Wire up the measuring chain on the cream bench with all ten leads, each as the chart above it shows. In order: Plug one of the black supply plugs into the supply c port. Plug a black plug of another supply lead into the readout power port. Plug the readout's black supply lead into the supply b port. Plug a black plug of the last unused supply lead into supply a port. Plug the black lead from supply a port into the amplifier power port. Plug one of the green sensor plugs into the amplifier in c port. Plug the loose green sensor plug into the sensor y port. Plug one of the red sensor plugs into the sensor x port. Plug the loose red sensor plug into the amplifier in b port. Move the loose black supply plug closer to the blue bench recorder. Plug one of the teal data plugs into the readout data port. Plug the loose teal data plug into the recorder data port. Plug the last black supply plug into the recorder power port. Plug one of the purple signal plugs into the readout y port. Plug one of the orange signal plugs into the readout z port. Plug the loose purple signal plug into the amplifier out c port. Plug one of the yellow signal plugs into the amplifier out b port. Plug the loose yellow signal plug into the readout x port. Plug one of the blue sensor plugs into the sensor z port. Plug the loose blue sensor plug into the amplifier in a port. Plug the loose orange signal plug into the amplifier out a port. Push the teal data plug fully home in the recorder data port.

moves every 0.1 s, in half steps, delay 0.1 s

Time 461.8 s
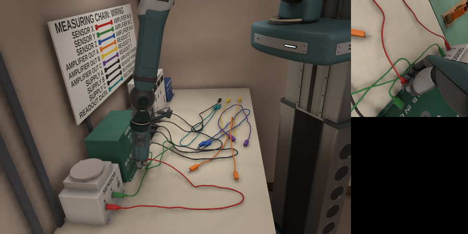C526 R461628438486581557486555418009t514535624i524558625m507559626e500487438

R483500504t504529487m499485492
R480498503500500500500t504532485i497484493m498483491
R477498504t504535482i496483492m497481490
R477500504t504536481i496482492
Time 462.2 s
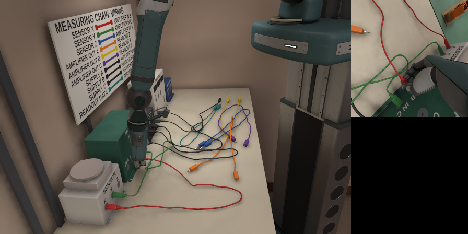C526 R458629438486581557487556418008t516536624i524558625m508559626e500489439

R473498503
R471498504m494481490
R468498505
R477498504
